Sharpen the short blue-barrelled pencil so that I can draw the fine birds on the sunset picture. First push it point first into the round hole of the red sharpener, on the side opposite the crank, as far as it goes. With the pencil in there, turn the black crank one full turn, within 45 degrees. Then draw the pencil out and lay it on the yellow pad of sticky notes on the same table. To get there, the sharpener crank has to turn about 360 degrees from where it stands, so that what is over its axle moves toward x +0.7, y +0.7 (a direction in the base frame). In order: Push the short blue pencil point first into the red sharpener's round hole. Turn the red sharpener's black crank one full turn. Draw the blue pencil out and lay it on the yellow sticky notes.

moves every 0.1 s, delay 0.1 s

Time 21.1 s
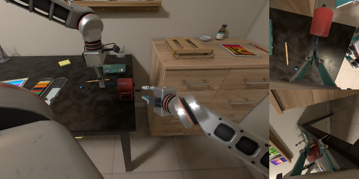C541 R516596352464547580501586450035e598572240 L462590363500600500502500400006e399484324

R495505510 L508499500
R490511520 L515499500
R486516528 L521499501
R486517529 L522500501
R488514525 L519499501
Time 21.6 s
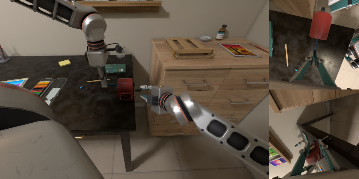C541 R513599358464547580501586450035e592573244 L467589363500600500502500400006e404484326

R491511519 L514499500
R494508513 L510500500
R496505509 L506500500
L504500500
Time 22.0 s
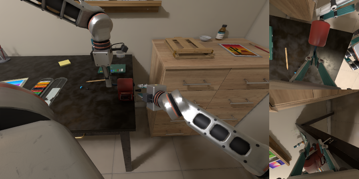C541 R510603364464547580501586450035e588574246 L471589363500600500502500400006e406483327

hold
hold
R501500500500500500476
hold
